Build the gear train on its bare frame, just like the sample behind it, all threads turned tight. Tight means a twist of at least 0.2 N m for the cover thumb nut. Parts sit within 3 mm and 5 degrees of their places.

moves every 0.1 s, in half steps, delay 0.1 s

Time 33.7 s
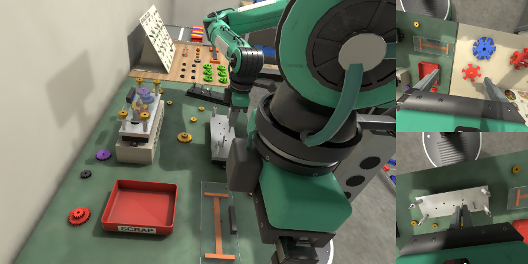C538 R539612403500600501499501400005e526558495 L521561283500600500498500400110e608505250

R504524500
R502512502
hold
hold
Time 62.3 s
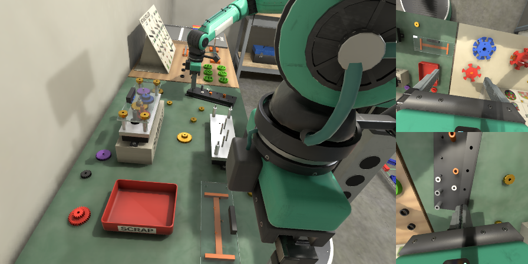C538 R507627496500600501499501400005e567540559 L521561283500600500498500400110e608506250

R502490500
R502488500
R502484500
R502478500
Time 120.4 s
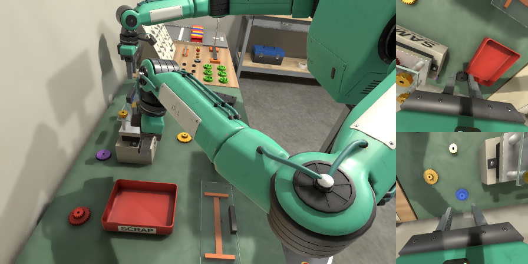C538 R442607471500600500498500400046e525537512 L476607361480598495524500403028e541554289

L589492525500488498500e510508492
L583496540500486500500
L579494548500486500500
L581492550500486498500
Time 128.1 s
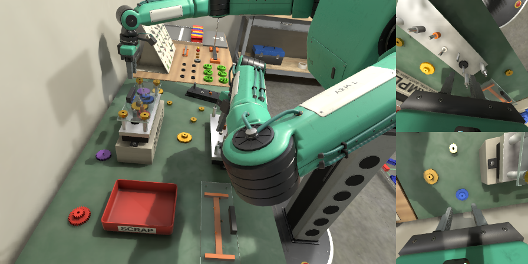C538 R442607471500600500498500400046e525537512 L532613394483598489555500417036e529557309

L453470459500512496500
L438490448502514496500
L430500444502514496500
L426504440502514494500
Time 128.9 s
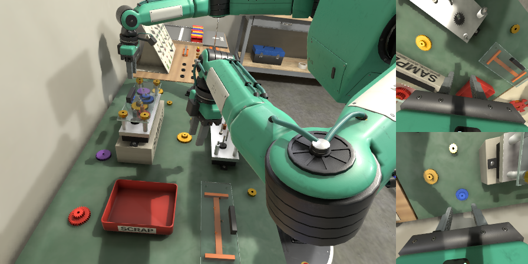C538 R442607471499600500498500400046e525537512 L506606374488599493539498408040e538544288

L428510438502514496500
L428510440502516496500
L426506444502516496500
L426506448500516496500
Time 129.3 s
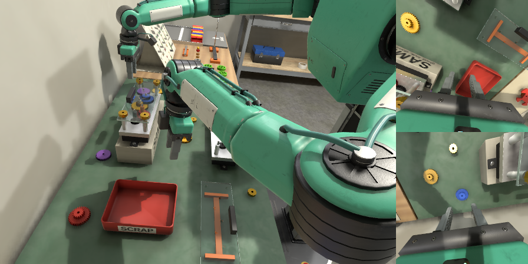C538 R442607471499600500498500400046e525537512 L490608360491600496528499404037e542541283

L428506448500514496500
L428504444502514496505
L426502440502516496500
L424504438502516496500e482494517
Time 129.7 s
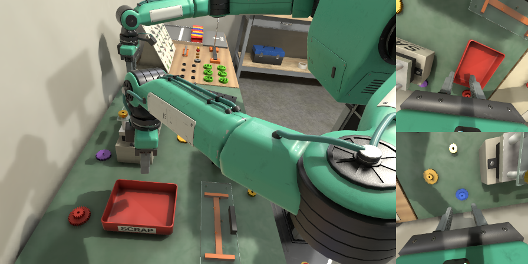C538 R442607471499600500498500400046e525537512 L474610348495600498518499402039e541541283

L426504440502516496500e477494523
L430504444500514496500e475500531
L431508450500514498500e471506539
L437524458500512498500e469514547
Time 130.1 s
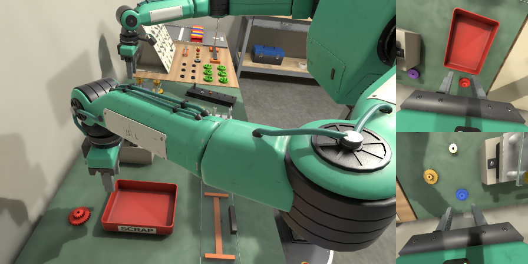C538 R442607471500600500498500400046e525537512 L458611335498600500506500400042e538540286

L443538470500508498503e466522557
L452550485500504500500e466526563
L460556497500502502495
L472554503
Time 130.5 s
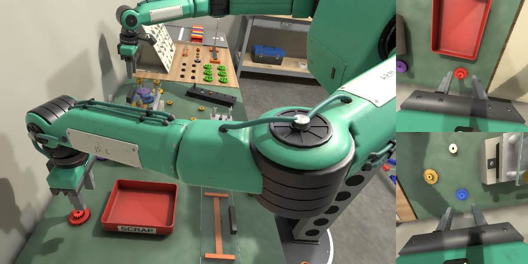C538 R442607471499600500498500400046e525537512 L445619328500600501500501400045e531543296

L482544503
L486532500
L490522500
L494510502
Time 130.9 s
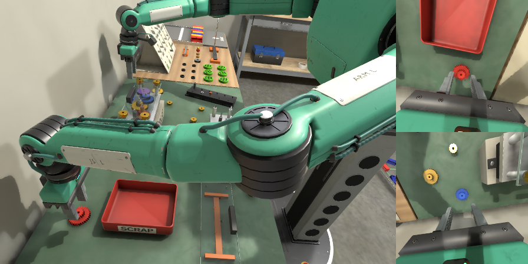C538 R442607471499600500498500400046e525537512 L440629328500600501499501400040e528548305

hold
hold
hold
hold
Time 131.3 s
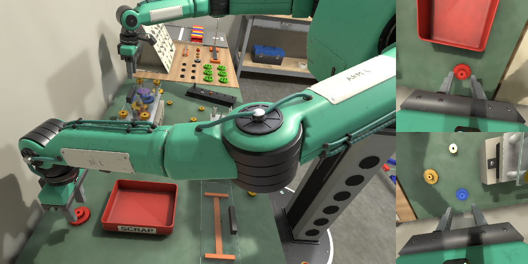C538 R442607471499600500498500400046e525537512 L439630328500600501499501400040e527549307

L504504500498502500496
L504510502498504498500
L504516502
L504516500
L504514500
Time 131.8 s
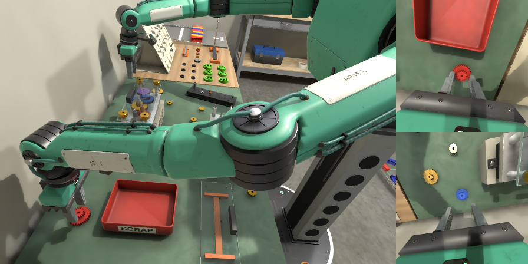C538 R442607471499600500498500400046e525537512 L439633328501600500497500400036e527550309

L504508500
hold
L504498500
hold
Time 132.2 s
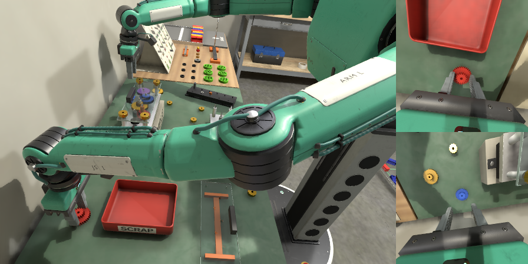C538 R442607471500600500498500400046e525537512 L439635328501600500497500400036e527552310

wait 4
L504496502
hold
hold
hold
L504496500500500500464
hold
hold
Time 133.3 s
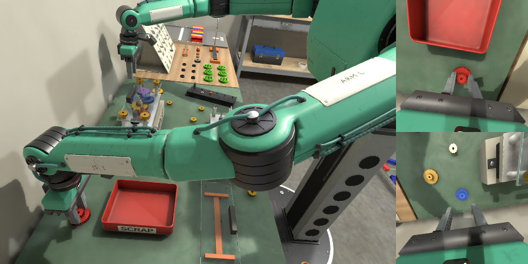C538 R442607471500600500498500400046e525537512 L439635328501600500497500400026e527551310

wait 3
L502494502
L502490502
L502486502
L502482500
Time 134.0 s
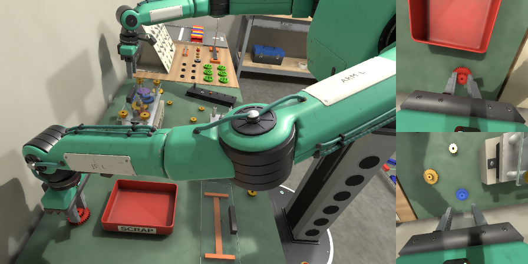C538 R442607471500600500498500400046e525537512 L439634328501600500497500400025e527551310

L502478500
L502474500
L504468500
L504460500
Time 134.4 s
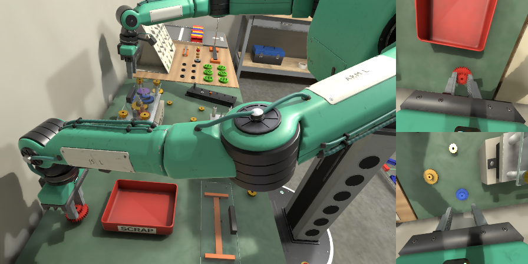C538 R442607471500600500498500400046e525537512 L439630328501600500497500400025e527549308

L504442500e496472488
L504424504e496462486
L506412504e498460484
L508412508e500462486
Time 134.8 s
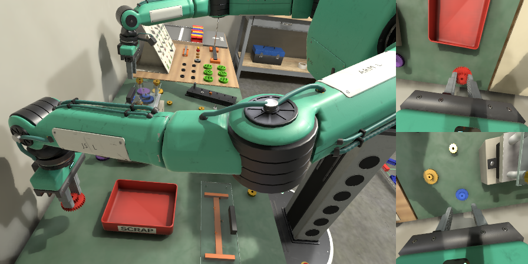C538 R442607471500600500498500400046e525537512 L439617328500600500497500400025e527543303

L527434519500496500500
L547458535500492500500
L567482548500488500500
L576494556502486500500
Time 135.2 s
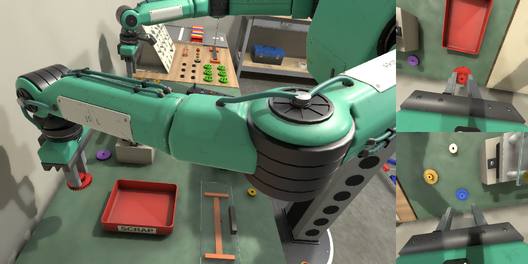C538 R442607471500600500498500400046e525537512 L445605334500600499501499400025e530537296

L580504560502486498500
L580506560500486498500
L582502560500486498500e512502486
L586496560500486498500
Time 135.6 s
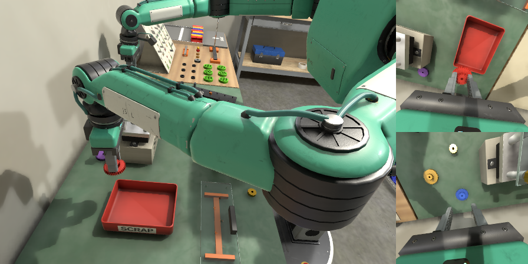C538 R442607471500600500498500400046e525537512 L462606346500600500512500401025e535538290

L584496560500486500500
L582500564500486500500
L580500560502486498500
L582498558502486498500
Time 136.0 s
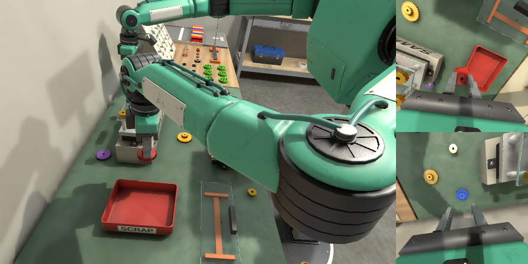C538 R442607471500600500498500400046e525537512 L479605359500600499522499402025e537539287

L582498556500486500500e496506508
L580498558500486500500
L582496558500486500500
L588498555500486498500
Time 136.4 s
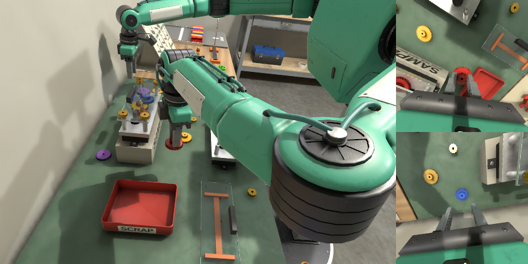C538 R442607471499600500498500400046e525537512 L496605371500600500532500405025e537541288

L586498556500486498500
L580498558500486500500e483514531
L580498562500486500500e477514539
L584498562500486500500
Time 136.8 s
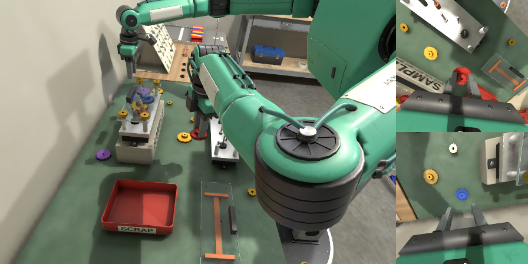C538 R442607471500600500498500400046e525537512 L513605383500600500542500409025e534544292

L584498562500486500500
L582496560502488500500
L576498554502488500500
L563500546500488498500
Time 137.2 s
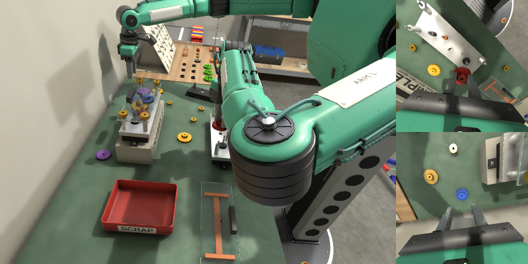C538 R442607471500600500498500400046e525537512 L530605397500600500551500414025e529549303

L543512531500492498500
L523526517
L510530504e502512506
L504524498
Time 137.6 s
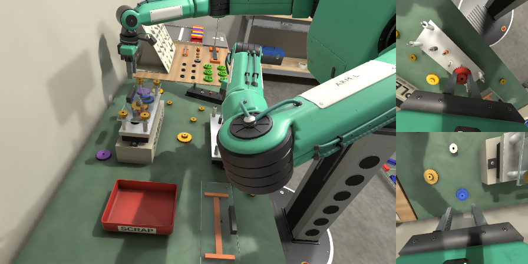C538 R442607471500600500498500400046e525537512 L538609403501600500555499416025e528555311

L502512498
L502504498
hold
hold
L502498500
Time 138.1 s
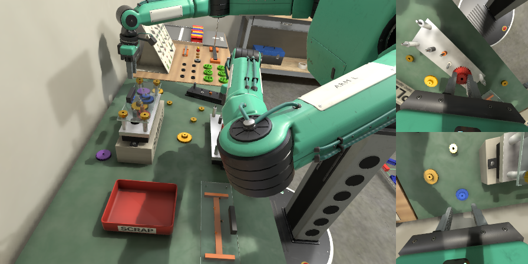C538 R442607471499600500498500400046e525537512 L538611402501600500555500416025e528556310

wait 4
L500500498
hold
hold
hold
L502500502
L502504502500504500500
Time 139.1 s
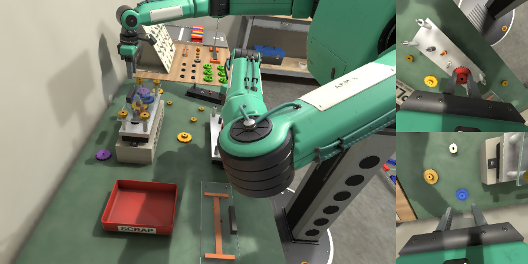C538 R442607471500600500498500400046e525537512 L537611402501600500555500416025e528556310

L500506502
L500504502500504502500
hold
L502500500500502500500
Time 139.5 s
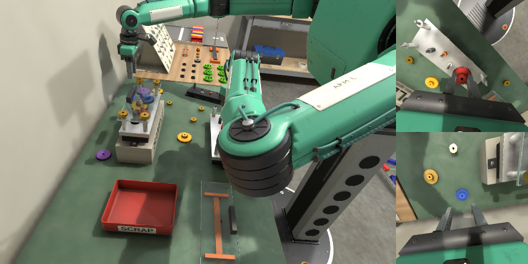C538 R442607471500600500498500400046e525537512 L537613403500600500553500415025e528556311

L502504500
L502508500
L504508500
L504508500
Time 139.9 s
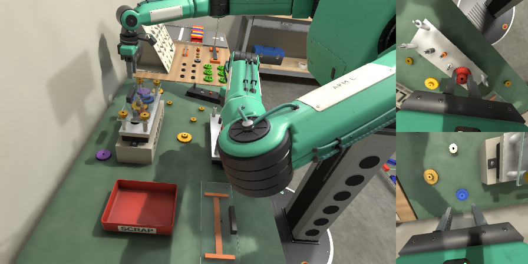C538 R442607471500600500498500400046e525537512 L537614403500600500552500415025e528557311

L504510500
L504510500
L502508500
L502508500
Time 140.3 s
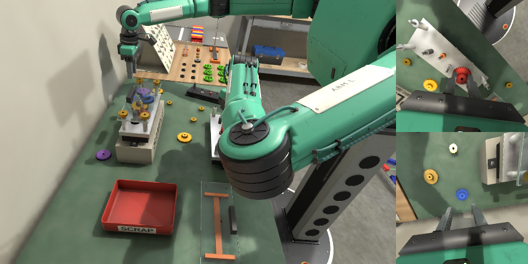C538 R442607471499600500498500400046e525537512 L538616403501600500552500415025e529558311

L502508498
L502508498
hold
hold
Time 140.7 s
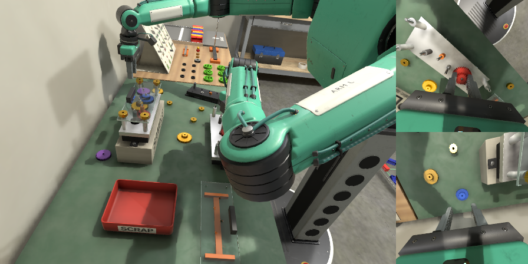C538 R442607471499600500498500400046e525537512 L537618403500600500552500415025e529559311

hold
L502500500
hold
hold
L502498498
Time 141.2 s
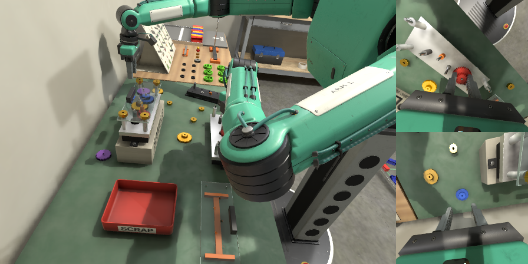C538 R442607471499600500498500400046e525537512 L537618403500600500552500415025e529559311

hold
hold
hold
L502500500
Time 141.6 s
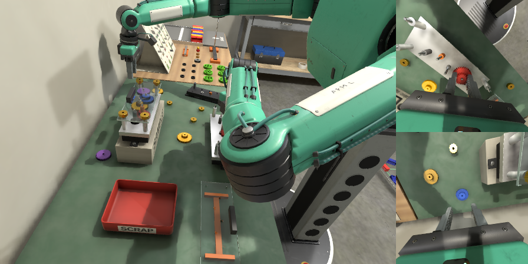C538 R442607471500600500498500400046e525537512 L537618403500600500552500415025e529559311

L502504500
L502508500
L500510498
L500514498
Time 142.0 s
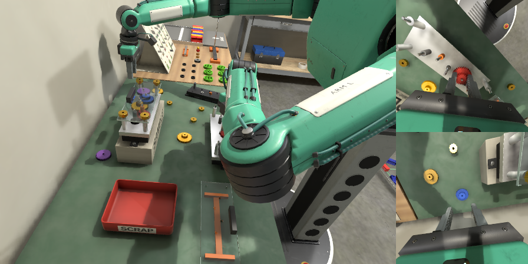C538 R442607471500600500498500400046e525537512 L537620403501600500552500415025e529560311

L502516498
L502514498
L502512498
L502510498
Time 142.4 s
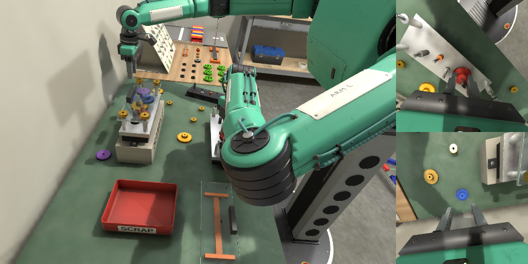C538 R442607471499600500498500400046e525537512 L537623403501600500552500415025e530561311

L500510498
L500506498
L500504498
hold
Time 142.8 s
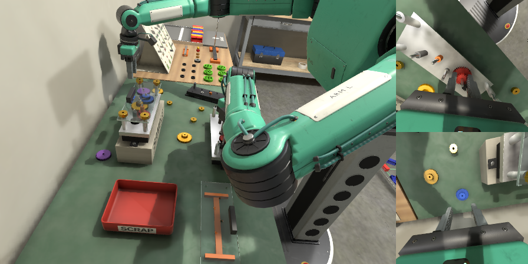C538 R442607471499600500498500400046e525537512 L537624403501600500552500415025e531562311

hold
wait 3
L500500498500500502515
L500500498500500502507
hold
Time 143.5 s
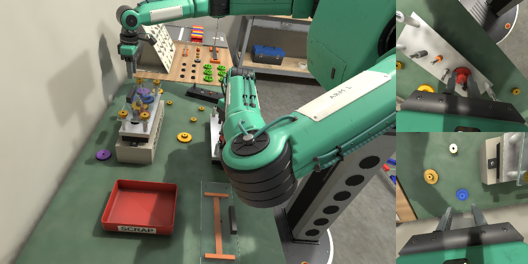C538 R442607471499600500498500400046e525537512 L537625403500600500552500415036e531562311

hold
hold
hold
L502482500
L502466502e490478502
